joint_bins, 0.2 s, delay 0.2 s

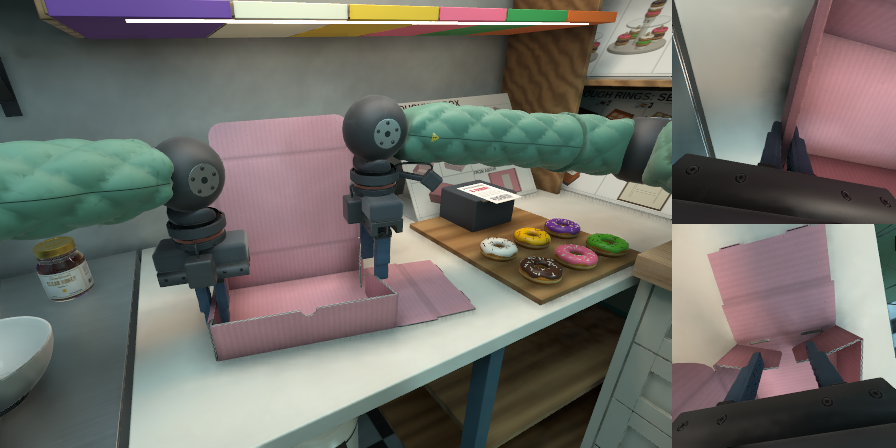R joints 82 45 -77 122 -93 99 4, 640 -134 68, 1 -1 -100, -95 31 -2, 56. L joints 100 41 -102 115 94 -82 53, 687 109 38, 0 0 -100, -34 -94 0, 8. Torso joints 565. Base. Camera 246 170 354, 78 -47 -40, -53 -85 -4

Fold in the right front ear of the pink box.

128 129 128 129 128 128 133 142 128 128 128 128 128 128 128 12 128 128 128 128
